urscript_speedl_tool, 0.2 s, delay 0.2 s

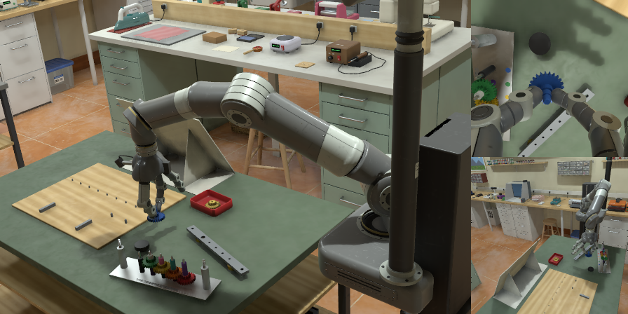R -304 900 1583, 0 100 0, 36 0 93, 9, tips 0 -21 176, 30 114 166, 0 11 178, -30 113 165. Base. Camera 1042, -4 43 90, 100 8 0

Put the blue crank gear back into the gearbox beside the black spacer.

speedl(in_tool([-0.024, -0.215, 0.002, 0.01, 0.01, 0.37]), a=5)
rq_move(255)
set_thumb([0.000, 0.007, -0.003])
set_index([0.000, 0.000, 0.000])
set_middle([0.000, -0.005, -0.001])
set_ring([0.000, 0.000, 0.006])
set_base([0.000, 0.000, 0.00])
